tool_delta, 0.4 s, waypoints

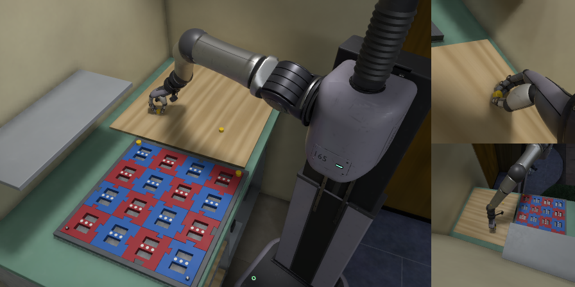R -219 804 1037, -6 100 -3, -95 -5 30, 12, tips 13 27 104, 20 52 105, 5 52 105, -8 35 50. Base. Camera 1655, 0 69 73, 100 0 0

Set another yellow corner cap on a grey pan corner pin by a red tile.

R651508480501501482488t500505499i500498499m500498499r500500500 B500500500
